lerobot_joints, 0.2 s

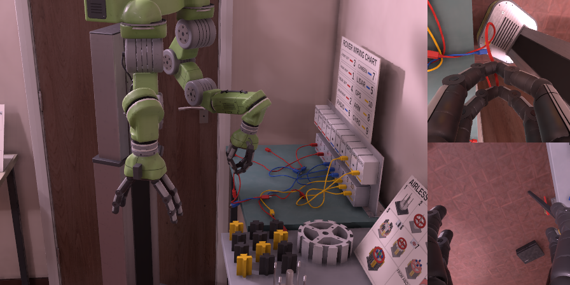R joints 63 5 87 24 111 158 44, 297 -617 297, 0 0 -100, 100 7 0, 126, tips 18 -74 147, 18 74 147, -18 74 147, -18 -74 147. L joints -30 -42 88 57 75 -155 128, 305 20 143, -27 -1 -96, -85 -47 24, 0, tips 18 1 146, 18 -7 148, -18 -4 147, -18 3 147. Torso joints 825. Base. Camera 847 -1629 918, -33 87 -37, 93 36 1
{"right_j1.pos": 62.8, "right_j2.pos": 5.2, "right_j3.pos": 87.1, "right_j4.pos": 24.1, "right_j5.pos": 111.2, "right_j6.pos": 158.1, "right_j7.pos": 44.4, "right_grip.pos": 100, "right_thumb_x.pos": 18.4, "right_thumb_y.pos": -73.8, "right_thumb_z.pos": 146.7, "right_index_x.pos": 18.4, "right_index_y.pos": 73.7, "right_index_z.pos": 146.7, "right_middle_x.pos": -18.4, "right_middle_y.pos": 73.7, "right_middle_z.pos": 146.7, "right_ring_x.pos": -18.4, "right_ring_y.pos": -73.7, "right_ring_z.pos": 146.7, "left_j1.pos": -30.5, "left_j2.pos": -42.0, "left_j3.pos": 87.6, "left_j4.pos": 57.0, "left_j5.pos": 75.3, "left_j6.pos": -154.6, "left_j7.pos": 127.7, "left_grip.pos": 0, "left_thumb_x.pos": 17.6, "left_thumb_y.pos": 1.3, "left_thumb_z.pos": 145.8, "left_index_x.pos": 18.4, "left_index_y.pos": -7.1, "left_index_z.pos": 147.5, "left_middle_x.pos": -18.4, "left_middle_y.pos": -4.0, "left_middle_z.pos": 146.5, "left_ring_x.pos": -18.4, "left_ring_y.pos": 3.5, "left_ring_z.pos": 146.7, "t1.pos": 824.8, "forward.pos": 0.0, "left.pos": 0.0, "turn_left.pos": 0.0}

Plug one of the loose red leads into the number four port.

{"right_j1.pos": 62.7, "right_j2.pos": 5.2, "right_j3.pos": 87.1, "right_j4.pos": 24.1, "right_j5.pos": 111.2, "right_j6.pos": 158.1, "right_j7.pos": 44.4, "right_grip.pos": 100, "right_thumb_x.pos": 18.4, "right_thumb_y.pos": -73.8, "right_thumb_z.pos": 146.7, "right_index_x.pos": 18.4, "right_index_y.pos": 73.6, "right_index_z.pos": 146.7, "right_middle_x.pos": -18.4, "right_middle_y.pos": 73.6, "right_middle_z.pos": 146.7, "right_ring_x.pos": -18.4, "right_ring_y.pos": -73.6, "right_ring_z.pos": 146.7, "left_j1.pos": -26.0, "left_j2.pos": -40.4, "left_j3.pos": 84.5, "left_j4.pos": 59.6, "left_j5.pos": 72.5, "left_j6.pos": -155.0, "left_j7.pos": 121.7, "left_grip.pos": 0, "left_thumb_x.pos": 19.0, "left_thumb_y.pos": -26.6, "left_thumb_z.pos": 126.1, "left_index_x.pos": 18.4, "left_index_y.pos": 36.3, "left_index_z.pos": 114.6, "left_middle_x.pos": -18.4, "left_middle_y.pos": 37.3, "left_middle_z.pos": 112.9, "left_ring_x.pos": -18.4, "left_ring_y.pos": -37.3, "left_ring_z.pos": 113.1, "t1.pos": 824.8, "forward.pos": 0.0, "left.pos": 0.0, "turn_left.pos": 0.0}
